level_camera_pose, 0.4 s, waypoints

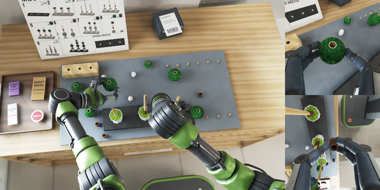R 58 866 213, 3 100 -5, 12 -5 -99, 9, tips 0 -13 145, 12 14 147, -12 13 147. L -144 984 386, 42 60 68, 85 0 -53, 50, tips 0 34 145, 12 -34 147, -12 -34 146. Camera 1082, -1 94 33, 100 1 0
R514716303503600495512495401009t500500500i500500500m500500500 L464746346542560568585500447050t500500500i500500500m500500500

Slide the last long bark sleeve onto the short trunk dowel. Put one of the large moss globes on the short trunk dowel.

R489712302502600495524495403000t500506498i500494498m500494498 L460739348541560568586500449035t500493498i500507499m500507499
